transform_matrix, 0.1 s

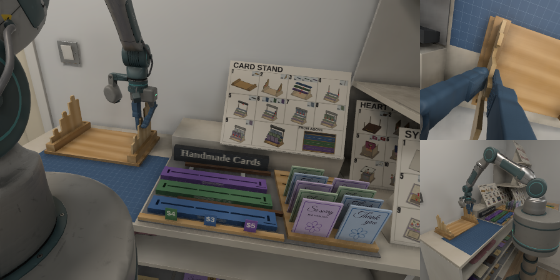R 621 -169 110, 0 0 -100, 37 93 0, 5. Base. Camera -216 -193 478, 86 -25 -45, -24 -97 8
matrix: -0.930 0.368 -0.001 0.621 0.368 0.930 -0.001 -0.169 0.001 -0.001 -1.000 0.110; gripper: 0.005
base: 0.000 0.000 0.000

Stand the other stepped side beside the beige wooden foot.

matrix: -0.930 0.368 -0.002 0.621 0.368 0.930 0.000 -0.170 0.002 -0.001 -1.000 0.106; gripper: 0.000
